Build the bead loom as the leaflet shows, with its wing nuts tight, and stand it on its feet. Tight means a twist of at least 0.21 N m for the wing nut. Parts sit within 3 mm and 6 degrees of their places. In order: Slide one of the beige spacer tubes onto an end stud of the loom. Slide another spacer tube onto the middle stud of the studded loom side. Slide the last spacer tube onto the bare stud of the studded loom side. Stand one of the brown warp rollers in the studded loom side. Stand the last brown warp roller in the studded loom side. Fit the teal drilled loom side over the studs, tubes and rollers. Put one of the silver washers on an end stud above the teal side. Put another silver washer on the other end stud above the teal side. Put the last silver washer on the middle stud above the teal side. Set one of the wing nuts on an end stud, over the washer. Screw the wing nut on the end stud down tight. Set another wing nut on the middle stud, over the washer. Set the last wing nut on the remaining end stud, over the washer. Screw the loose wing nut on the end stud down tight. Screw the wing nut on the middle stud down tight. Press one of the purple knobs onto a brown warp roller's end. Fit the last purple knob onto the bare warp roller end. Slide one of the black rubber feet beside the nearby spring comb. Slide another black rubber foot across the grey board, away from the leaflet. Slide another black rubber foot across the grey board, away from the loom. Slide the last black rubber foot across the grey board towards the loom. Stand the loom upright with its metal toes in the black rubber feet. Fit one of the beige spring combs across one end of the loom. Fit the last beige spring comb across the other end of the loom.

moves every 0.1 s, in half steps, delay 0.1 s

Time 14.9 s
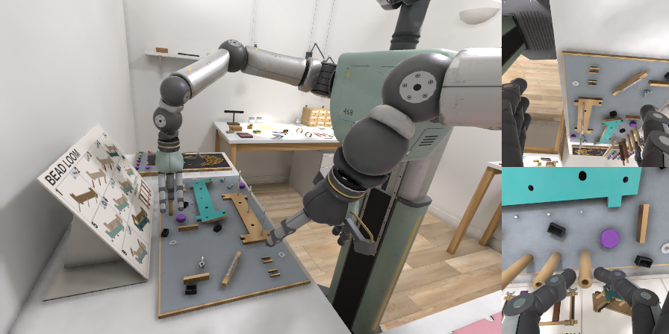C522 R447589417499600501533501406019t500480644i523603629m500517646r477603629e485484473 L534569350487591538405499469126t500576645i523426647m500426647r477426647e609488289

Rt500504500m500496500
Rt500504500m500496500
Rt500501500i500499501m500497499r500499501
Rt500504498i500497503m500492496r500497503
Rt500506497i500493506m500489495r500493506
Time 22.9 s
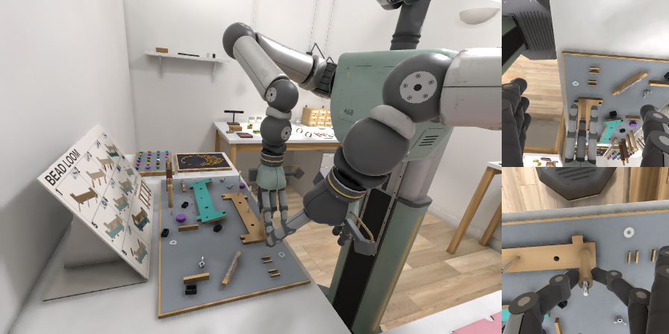C522 R518586396499600500533501406011t500485644i523588641m500513646r477587641e491476453 L534569350487591538405499469126t500576645i523426647m500426647r477426647e609488289

hold
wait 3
Rt500505498m500492497
Rt500502499i500501500m500497499r500501500
R502500502t500499500m500501500
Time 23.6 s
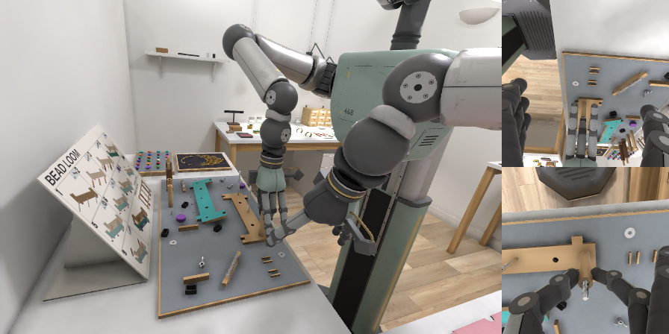C522 R518587396499600500533501406011t500485644i523588641m500513646r477587641e491476453 L534569350487591538405499469126t500576645i523426647m500426647r477426647e609488289

hold
Rt500499500m500501500
R500498502t500499500m500501500r500499501
Rt500497500m500503500r500500501
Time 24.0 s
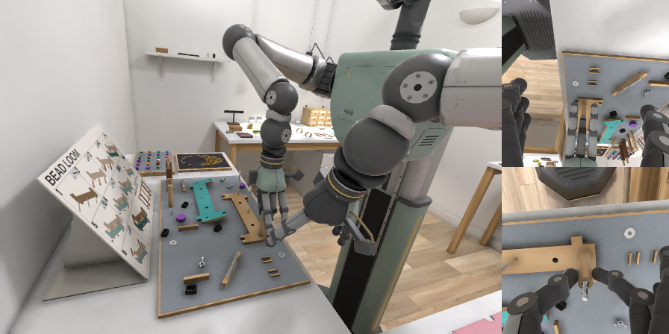C522 R518587396499600500533501406015t500483644i523588641m500515646r477588641e491476452 L534569350487591538405499469126t500576645i523426647m500426647r477426647e609488289

Rt500493500i500504497m500506500r500504497
Ri500509493m500506500r500507495
Rt500496500i500511492r500510493
Ri500510492r500508494
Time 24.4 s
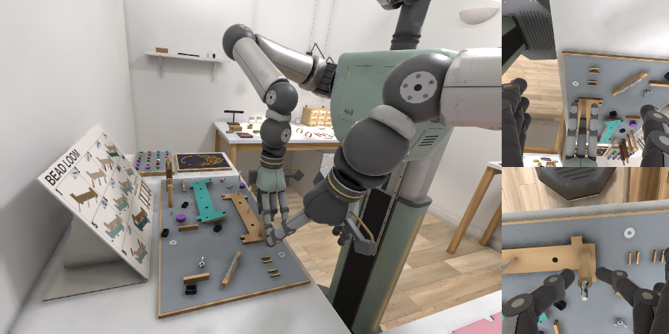C522 R518587396499600500533501406026t500477644i523595635m500521646r477592638e491476452 L534569350487591538405499469126t500576645i523426647m500426647r477426647e609488289

Ri500507495r500510492
Rr500506495
Ri500503497r500506495
hold
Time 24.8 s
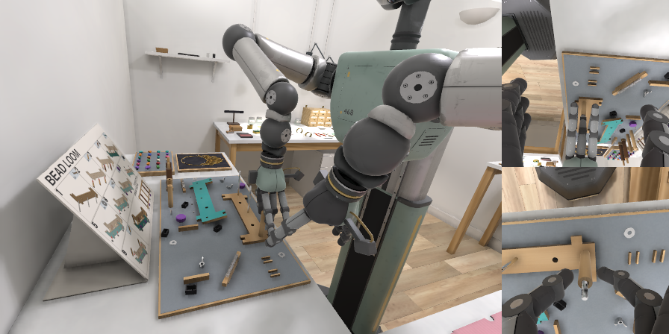C522 R518587396499600500533501406027t500477644i523601630m500522647r477601631e491476452 L534569350487591538405499469126t500576645i523426647m500426647r477426647e609488289

hold
R503486503
R503472503
R500458502
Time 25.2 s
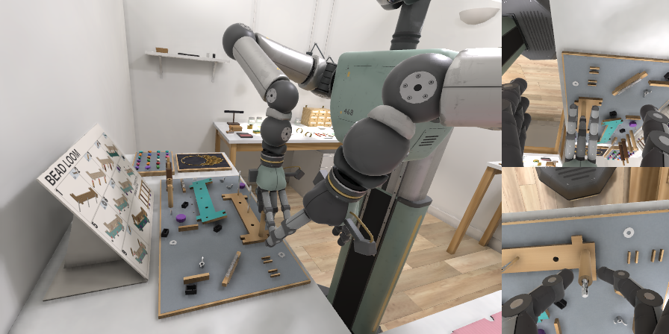C522 R518584396499600500533501406027t500477644i523602629m500522647r477602629e491474453 L534569350487591538405499469126t500576645i523426647m500426647r477426647e609488289

R499450504
R491446506e506462519
R482450510502500498500
R463464518
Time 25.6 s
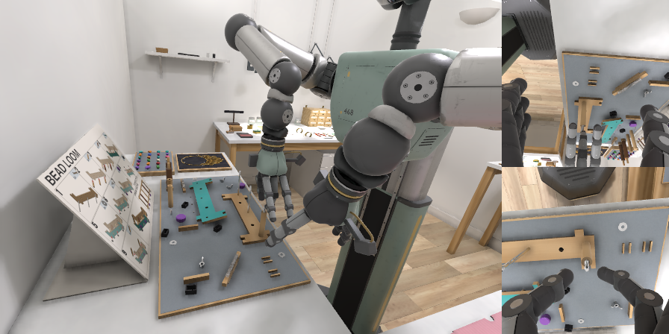C522 R517574396499600500533501406027t500477644i523602629m500522647r477602629e492469456 L534569350487591538405499469126t500576645i523426647m500426647r477426647e609488289

R443478529
R430490536
R424498537
R426498537e495498542
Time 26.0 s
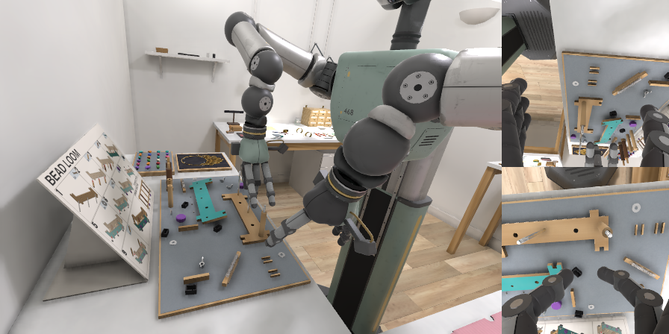C522 R504570402500600501533501406027t500477644i523602629m500522647r477602629e490466466 L534569350487591538405499469126t500576645i523426647m500426647r477426647e609488289

R426496537e498496537
R428494536
R430494536
R424496537
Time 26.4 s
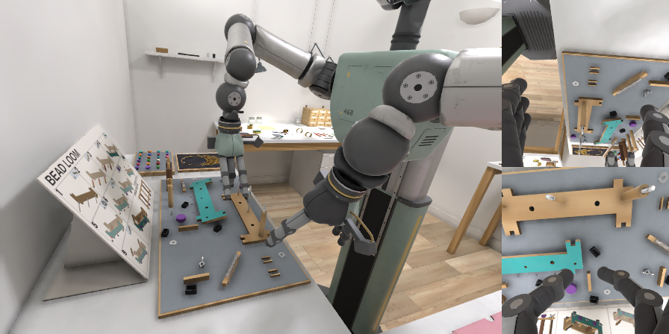C522 R486570411500600501533501406027t500477644i523602629m500522647r477602629e489466477 L534569350487591538405499469126t500576645i523426647m500426647r477426647e609488289

R424498535
R424498535
R426498535e500500510
R426498535
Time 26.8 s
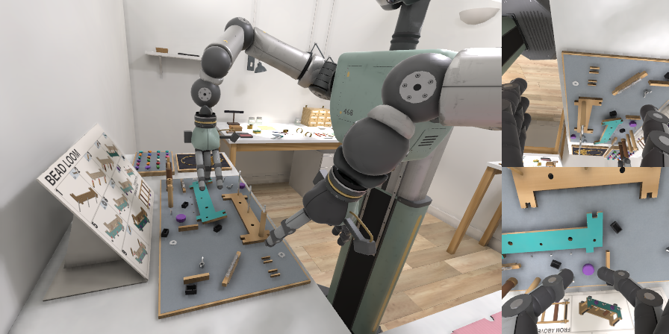C522 R471570417500600501533501406027t500477644i523602629m500522647r477602629e489467482 L534569350487591538405499469126t500576645i523426647m500426647r477426647e609488289

R426496535e493514508
R430504536e490528508
R438516534
R450526525
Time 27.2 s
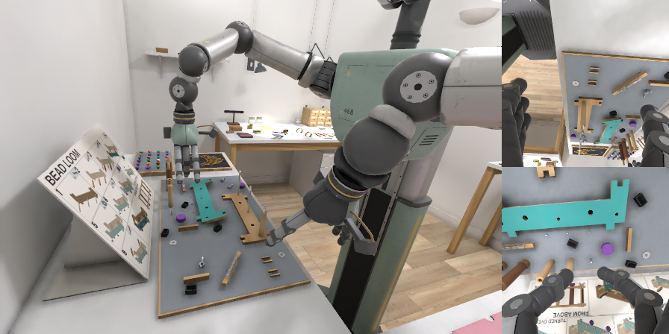C522 R455570424500600501533501406027t500477644i523602629m500522647r477602629e488469484 L534569350486591538405499469126t500576645i523426647m500426647r477426647e609487289

R461530517
R468532513e491534488
R472532510e490540490
R475528509
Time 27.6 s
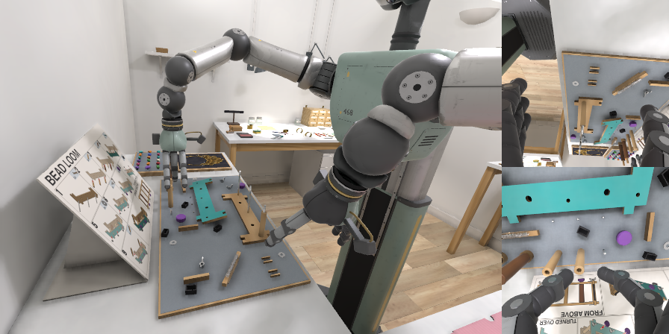C522 R445578428500600501533501406027t500477644i523602629m500522647r477602629e486477483 L534569350487591538405499469126t500576645i523426647m500426647r477426647e610488289

R483520508
R493510506
hold
hold
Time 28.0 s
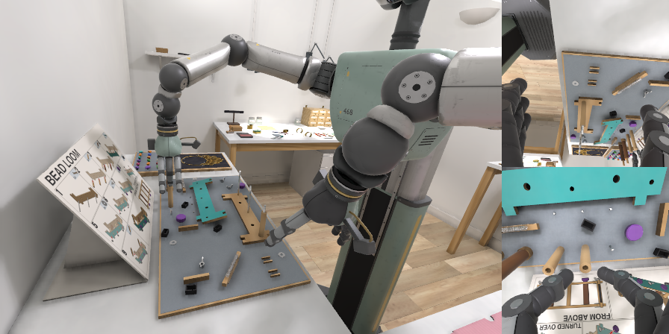C522 R442581429500600501533501406027t500477644i523602629m500522647r477602629e485479482 L534569350487591538405499469126t500576645i523426647m500426647r477426647e609488289

hold
R502504502
R502510502
R500518500
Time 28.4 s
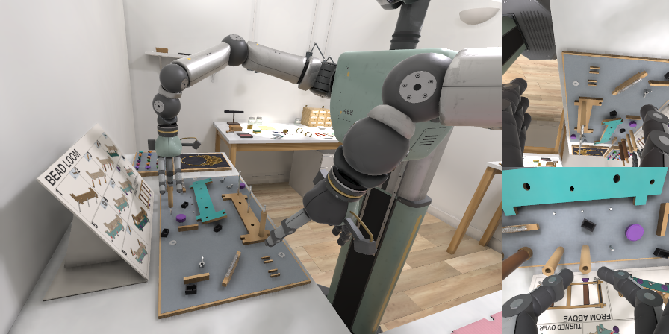C522 R443582429500600501533501406027t500477644i523602629m500522647r477602629e485480482 L534569350487591538405499469126t500576645i523426647m500426647r477426647e609488289

R500522500
R500522502
R500522502
R500518502
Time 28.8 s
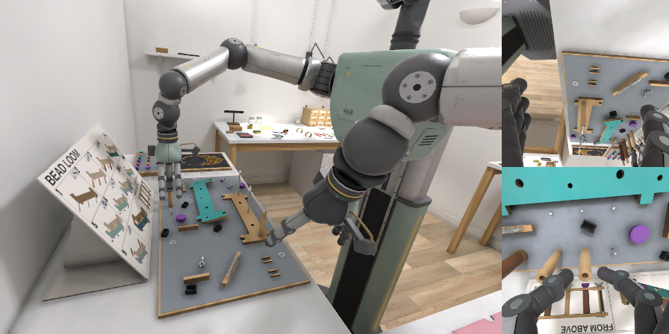C522 R442587429500600501533501406027t500477644i523602629m500522647r477602629e484483481 L534569350487591538405499469126t500576645i523426647m500426647r477426647e609488289

R500512502
hold
R502500502
hold
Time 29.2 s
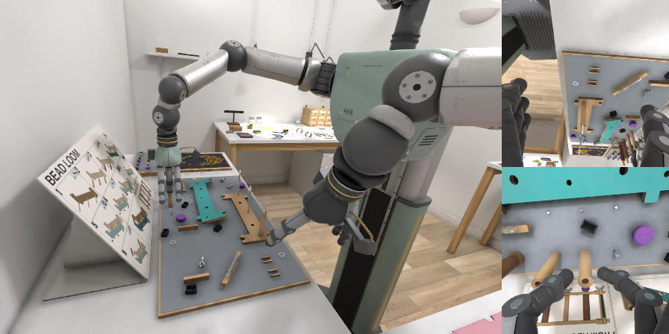C522 R442589429500600501533501406027t500477644i523602629m500522647r477602629e484484481 L534569350487591538405499469126t500576645i523426647m500426647r477426647e609488289

hold
Rt500502500m500497500
Rt500504500m500495500
hold
Rt500504500m500495500
Rt500504500m500495500
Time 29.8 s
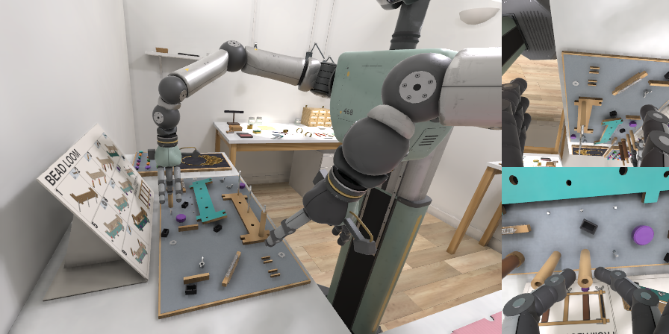C522 R442589429500600501533501406019t500480644i523602629m500517647r477602629e484484481 L534569350487591538405499469126t500576645i523426647m500426647r477426647e609488289

Rm500495500
Rt500504501m500495500
Rt500499500m500499499
Rt500502499i500498502m500494498r500499501
Rt500505497i500494505m500490495r500496504
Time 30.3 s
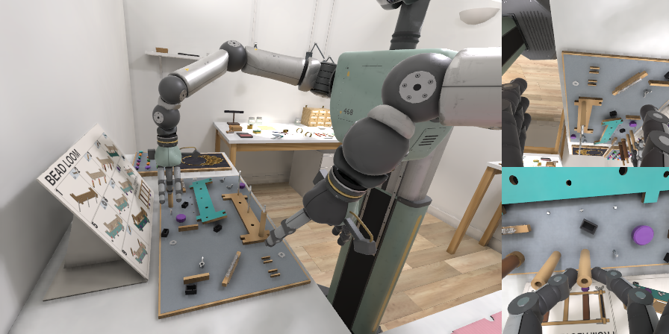C522 R442589429500600501533501406013t500483645i523602629m500514647r477602629e484484481 L534569350487591538405499469126t500576645i523426647m500426647r477426647e609488289

Rm500490496r500492506
Rt500507498i500494505r500493506
Ri500494505r500494505
Ri500493505r500493505
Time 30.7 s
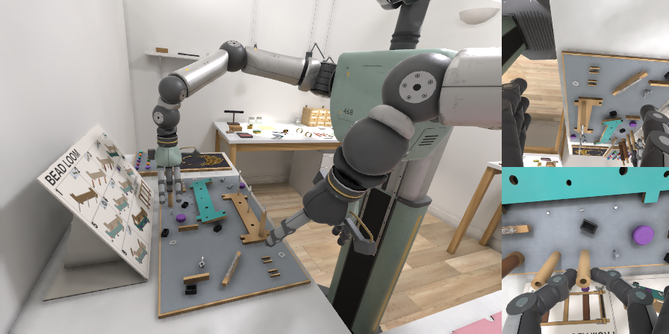C522 R442589429500600501533501406011t500483644i523596634m500512646r477596635e484484481 L534569350487591538405499469126t500576645i523426647m500426647r477426647e609488289

Ri500493505m500491497r500494504
R502494502i500493504
R502486502i500493504m500490496r500496503
R502474502i500494503r500495503
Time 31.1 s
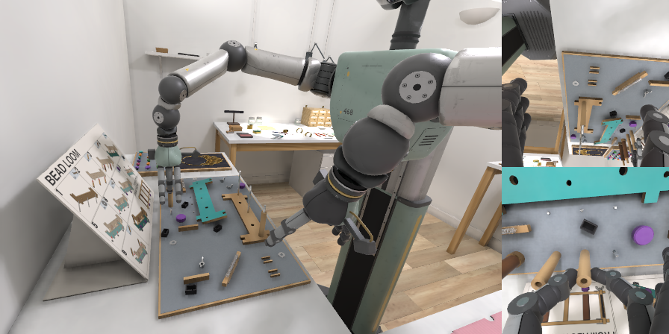C522 R442588429500600501533501406011t500484644i523588640m500513646r477589640e484483481 L534569350487591538405499469126t500576645i523426647m500426647r477426647e609488289

R502464502i500494503r500496502
R504454501i500494503r500499500
R513448501i500495503r500499500
R523440501i500496502r500497502
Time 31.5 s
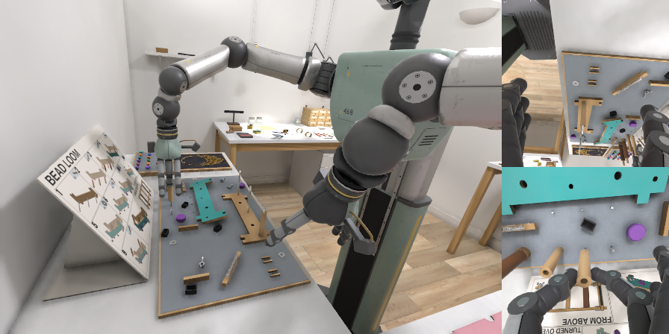C522 R442582429500600501533501406011t500484644i523582643m500512646r477585642e485480482 L534569350487591538405499469126t500576645i523426647m500426647r477426647e609488289

R535434501
R543432499i500499500r500496502e512458518
R549434500r500499500e514458517
R559446499
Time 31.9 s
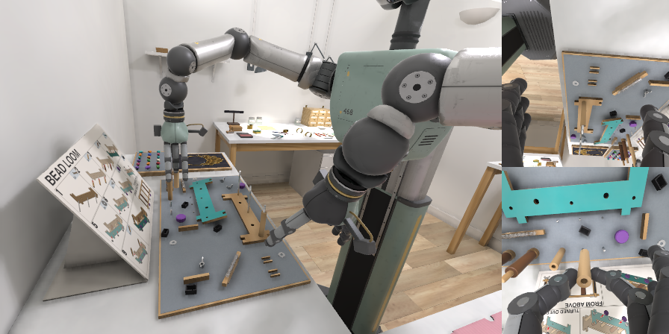C522 R449568428499600500533501406011t500484644i523578645m500512646r477582644e487472487 L534569350487591538405499469126t500576645i523426647m500426647r477426647e609487289

R571462499r500499500
R579476497
R582486499r500497501e511478514
R584490498e514470507
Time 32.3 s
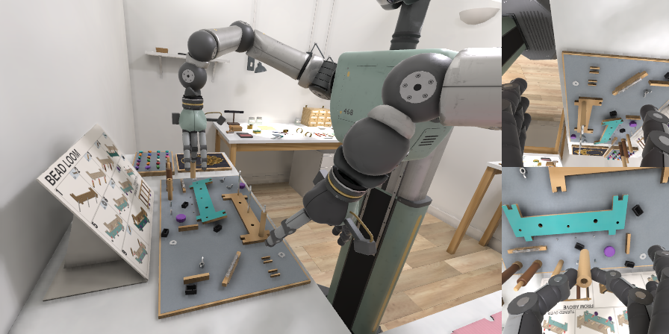C522 R463560428499600501533501406011t500484644i523578645m500512646r477580644e490467493 L534569350487591538405499469126t500576645i523426647m500426647r477426647e609488289

R585492498e510480506
R587494497e503492505
R587496495e502494500
R587496493
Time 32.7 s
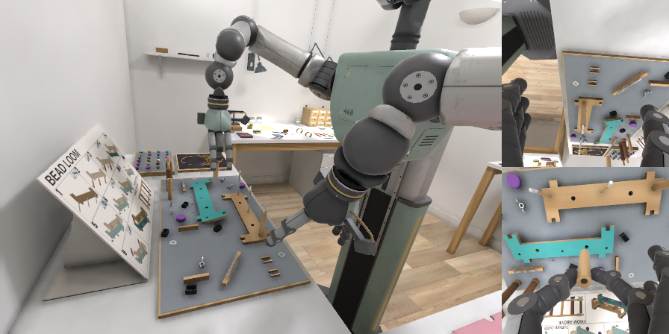C522 R481558427499600501533501406011t500484644i523578645m500512646r477578645e492462496 L534569350487591538405499469126t500576645i523426647m500426647r477426647e609488289

R584494492
R579494495
R567498498
R549504500
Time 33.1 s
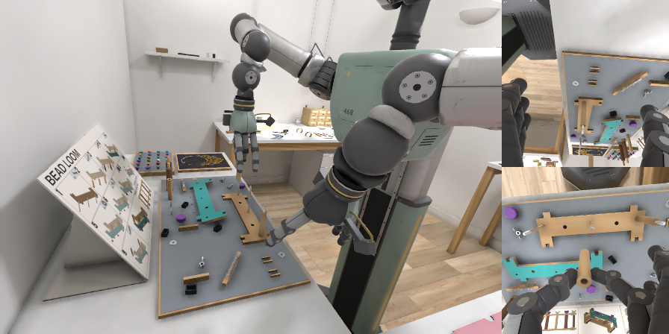C522 R501557425499600501533501406011t500484644i523578645m500512646r477578645e492461493 L534569350487591538405499469126t500576645i523426647m500426647r477426647e609488289

R533510501
R519510504
R511508504
R507504505
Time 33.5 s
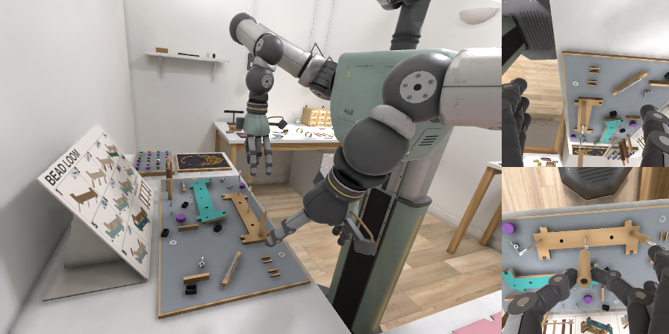C522 R507559425499600501533501406011t500484644i523578645m500512646r477578645e492461492 L534569350487591538405499469126t500576645i523426647m500426647r477426647e609488289

R505500503
hold
hold
hold
R502500502e501494496
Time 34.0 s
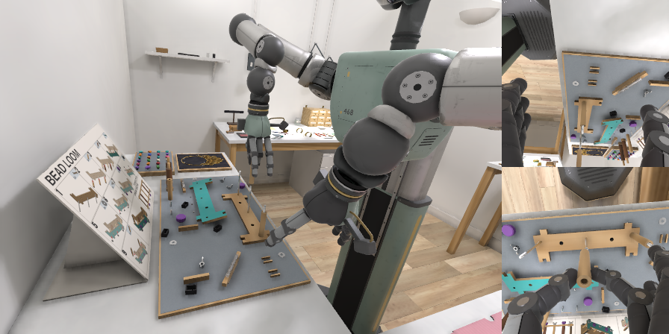C522 R508560425500600501533501406011t500484644i523578645m500512646r477578645e492462492 L534569350487591538405499469126t500576645i523426647m500426647r477426647e609488289

R502502500
R502502498
R499504496
R499504496500500498500t500507497m500491497r500499500
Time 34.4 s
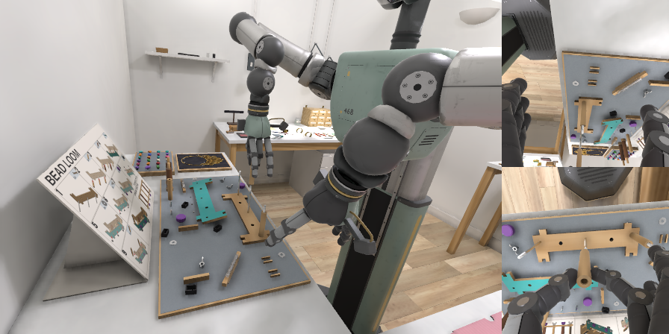C522 R508560425500600501533501406011t500484644i523578645m500512646r477578645e492461490 L534569350487591538405499469126t500576645i523426647m500426647r477426647e609487289

hold
R500500500
hold
hold
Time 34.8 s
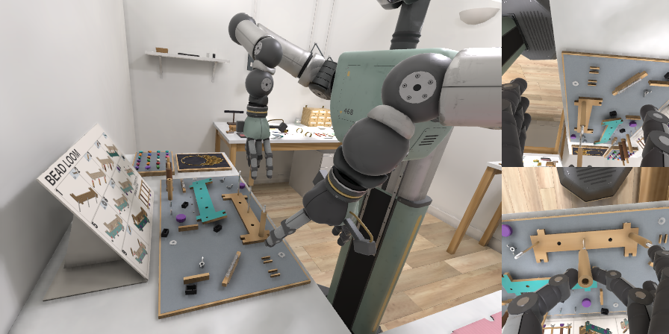C522 R508561424501600501533501406011t500484644i523578645m500513647r477577645e491462490 L534569350487591538405499469126t500576645i523426647m500426647r477426647e609487289

hold
R501498504496500501500
R501498506494500499500
R502498508493500497500
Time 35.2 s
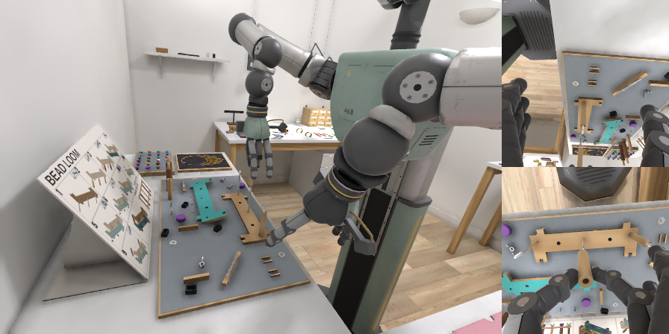C522 R507561424500600499533499406011t500485644i523578645m500513647r477577645e491462492 L534569350487591538405499469126t500576645i523426647m500426647r477426647e609487289

R502498508493500497500
hold
hold
hold
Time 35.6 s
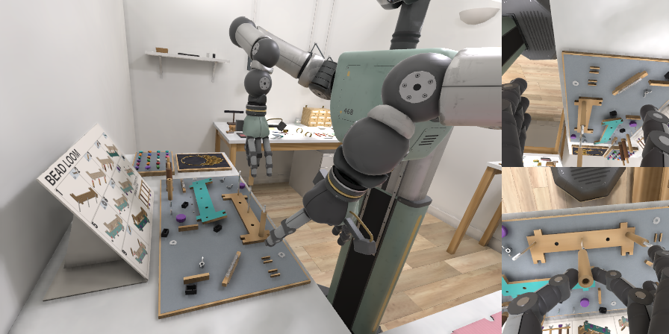C522 R507561425502600496533495406011t500485644i523578645m500513647r477577645e491463496 L534569350487591538405499469126t500576645i523426647m500426647r477426647e609487289

hold
hold
hold
R502498500
hold
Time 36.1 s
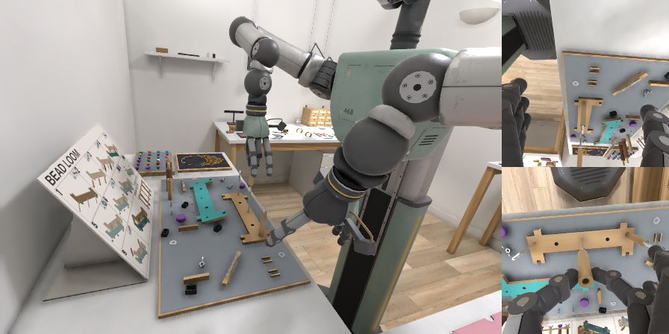C522 R507561425502600496533495406011t500485644i523578645m500513647r477577645e491463495 L534569350487591538405499469126t500576645i523426647m500426647r477426647e609487289

hold
R502502502
R500504502t500505498m500489496
R500506502
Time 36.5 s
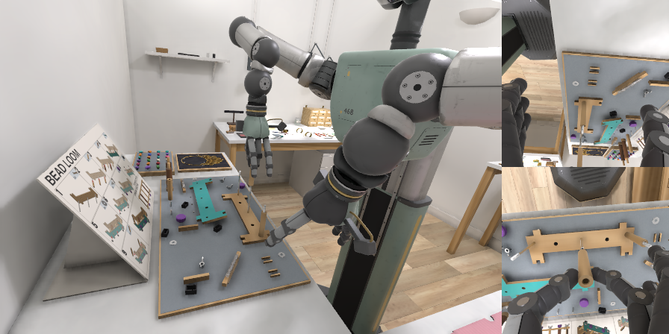C522 R507561424502600496533495406011t500484644i523578645m500513647r477577645e491464495 L534569350487591538405499469126t500576645i523426647m500426647r477426647e609487289

R500506502
R502506502
R503506503
R503508503
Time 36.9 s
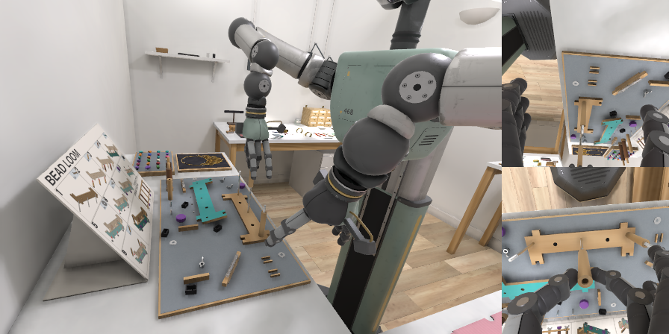C522 R507563424502600496533495406011t500484644i523578645m500513646r477577645e491464495 L534569350487591538405499469126t500576645i523426647m500426647r477426647e609487289

R500508502498500500500
R500508502
R502510502
R502512502
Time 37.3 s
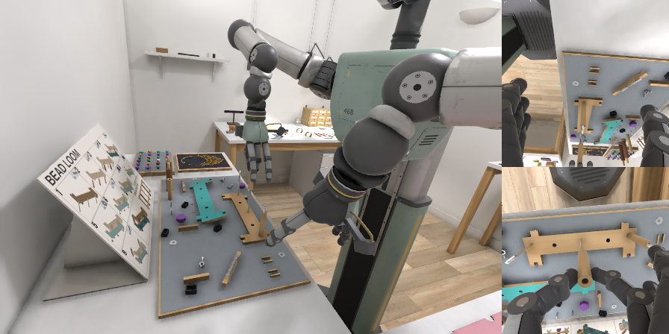C522 R507565424502600495533495406011t500484644i523578645m500513646r477577645e490466495 L534569350487591538405499469126t500576645i523426647m500426647r477426647e609487289

R502512502
hold
hold
hold
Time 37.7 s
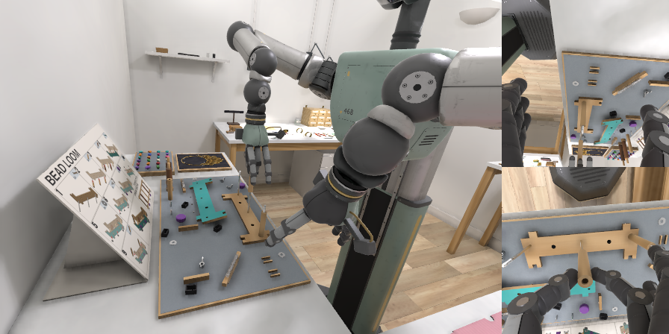C522 R508567424502600495533495406011t500484644i523578645m500513646r477577645e490467494 L534569350487591538405499469126t500576645i523426647m500426647r477426647e609487289

R500504500
R500510500
R502516502
R502520502
R502524502
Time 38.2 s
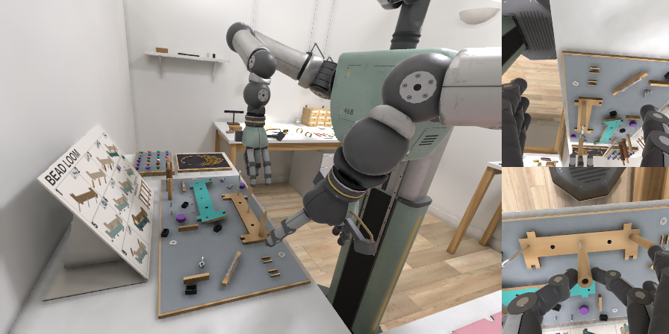C522 R507569424502600495533495406011t500484644i523578645m500513646r477577645e489468494 L534569350487591538405499469126t500576645i523426647m500426647r477426647e609487289

R501528504
R501530504e496514491
R500532502
R502534502
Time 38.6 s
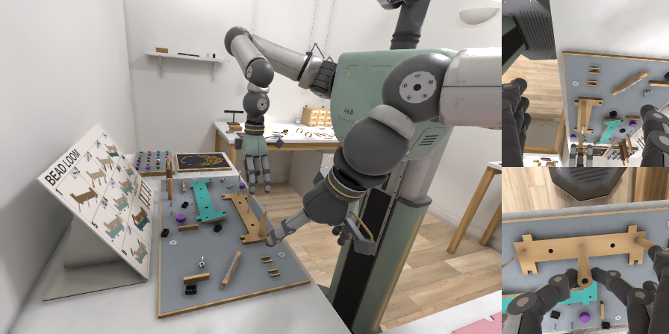C522 R507576424502600495533495406011t500484644i523578645m500512646r477577645e488473492 L534569350487591538405499469126t500576645i523426647m500426647r477426647e609488289

R502534502
R502532502
R500526502
R500520502
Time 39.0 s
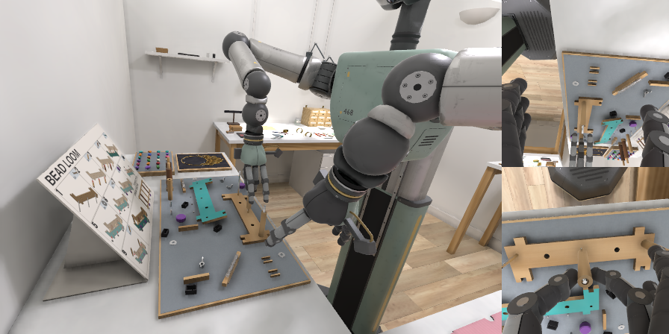C522 R508583424502600495533495406011t500484644i523578645m500512646r477577645e486477490 L534569350487591538405499469126t500576645i523426647m500426647r477426647e609488289

R502516502
R502510502
R500506502
hold
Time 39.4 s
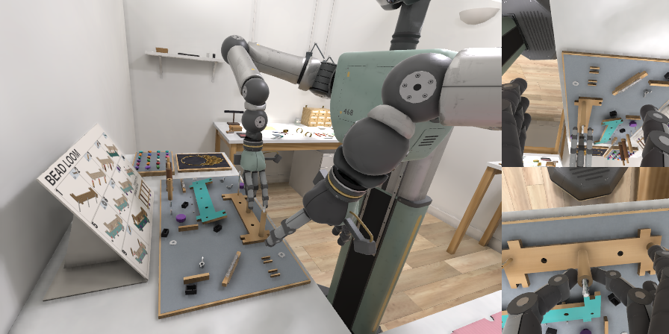C522 R507587424502600495533495406011t500484644i523578645m500512646r477577645e486479489 L534569350487591538405499469126t500576645i523426647m500426647r477426647e609488289

R502500502
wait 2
Rt500503499m500495498
Rt500501500m500500501
Rt500499500m500501500
hold
Rt500499500m500501499
Rt500498500i500502499m500501500r500502499
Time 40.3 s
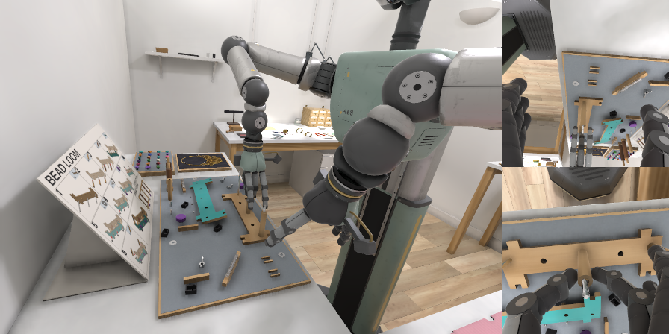C522 R507587424502600495533495406015t500482644i523578645m500515647r477577645e486479489 L534569350487591538405499469126t500576645i523426647m500426647r477426647e609488289

Rt500494500i500504498m500506500r500505498
Rt500492500i500513493m500507500r500515493
Rt500494501i500517490r500515492
Rt500498501i500516490r500513491
Ri500512491r500509493
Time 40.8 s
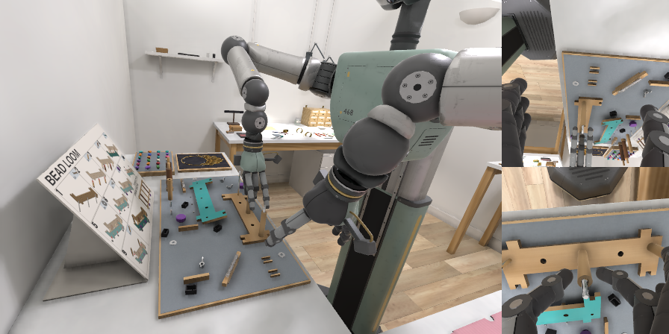C522 R508587424502600495533495406028t500475645i523594636m500521647r477592637e486479489 L534569350487591538405499469126t500576645i523426647m500426647r477426647e609488289

Rt500501500i500507494m500501500r500509493
Ri500505496r500507495
Rr500504496
hold
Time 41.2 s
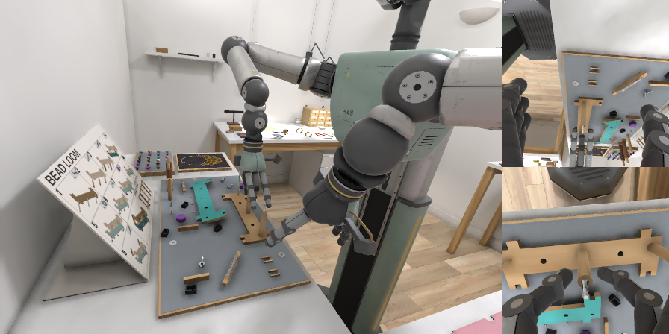C522 R508587424502600495533495406028t500476645i523602629m500522647r477602629e486479489 L534569350487591538405499469126t500576645i523426647m500426647r477426647e609488289

R500492502
R500478502r500504496
R500462502r500504496
R500446502r500504496e510462508
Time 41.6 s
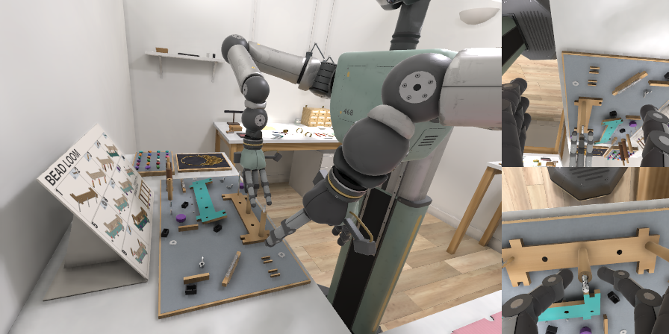C522 R507584424502600495533495406028t500476645i523603629m500522647r477599632e486478490 L534569350487591538405499469126t500576645i523426647m500426647r477426647e609488289

R495442503500502500500r500504496
R483446506502504500500r500504496
R464462512502508500500r500504496
R440478517502514500500
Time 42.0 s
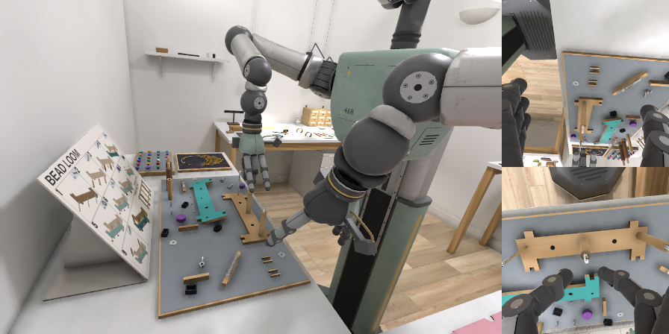C522 R503572425501600495530495405028t500476645i523602629m500522647r477599633e489470495 L534569350486591538405499469126t500576645i523426647m500426647r477426647e609487289

R423490521502518500500
R416496520502518502500
R415498523502518502500r500504496e504500509
R415498525502518502500
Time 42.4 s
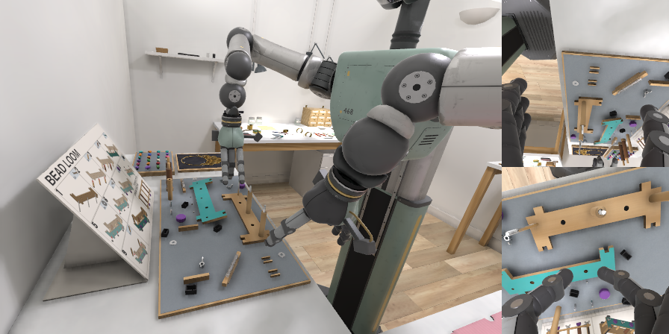C522 R488571429501600497519497402028t500476645i523602629m500522647r477598633e489471499 L534569350487591538405499469126t500576645i523426647m500426647r477426647e609487289

R413496523502520502500
R417498522504518501500
R416500520502518502500r500504496
R413500521502520502500
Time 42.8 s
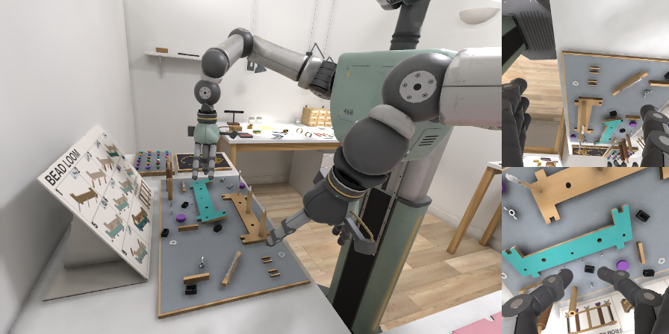C522 R466571434501600499503499400028t500476645i523602629m500522647r477598633e489472500 L534569350487591538405499469126t500576645i523426647m500426647r477426647e609488289

R415498523502518502500
R419500522503516503500e494502471
R432510519502512502500r500504496e493506469
R446522514500508502500e489516470
